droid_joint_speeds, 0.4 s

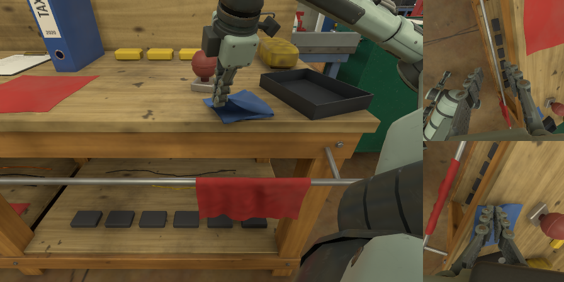R joints 123 85 -92 131 90 -104 -21, 424 -376 920, 37 -18 -91, 82 -40 41, 3. L joints 134 26 -117 69 -50 80 -98, 651 103 1047, 24 -24 -94, 66 -67 35, 44. Torso joints 230. Camera 131 -62 1107, 58 -58 -58, -70 -71 0

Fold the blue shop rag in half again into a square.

[-0.08, 0.24, -0.03, 0.43, -0.39, 0.18, 0.11, 0.96, 0.00, 0.00, 0.00, 0.00, 0.00, 0.00, 0.00, 0.62, 0.000]
